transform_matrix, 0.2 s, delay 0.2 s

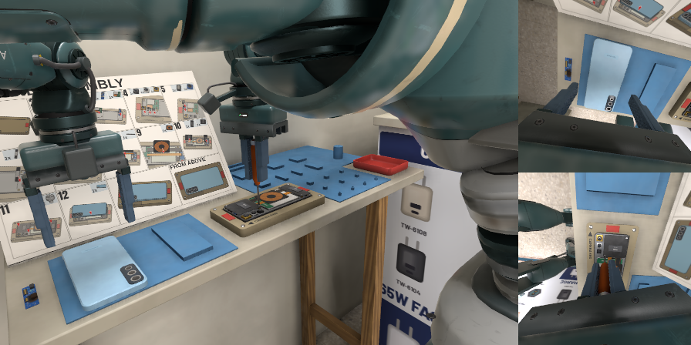R 344 70 85, 0 0 -100, 95 30 0, 15. L 362 341 74, 0 0 -100, 1 -100 0, 92. Base. Camera -116 395 271, 77 -56 -31, -60 -80 -6
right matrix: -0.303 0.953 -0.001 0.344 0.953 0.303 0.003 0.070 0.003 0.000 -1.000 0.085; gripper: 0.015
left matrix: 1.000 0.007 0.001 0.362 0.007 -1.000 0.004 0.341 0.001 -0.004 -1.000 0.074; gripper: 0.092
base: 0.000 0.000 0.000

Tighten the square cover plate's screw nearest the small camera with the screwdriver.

right matrix: -0.641 0.768 -0.008 0.343 0.768 0.641 0.002 0.070 0.007 -0.005 -1.000 0.088; gripper: 0.000
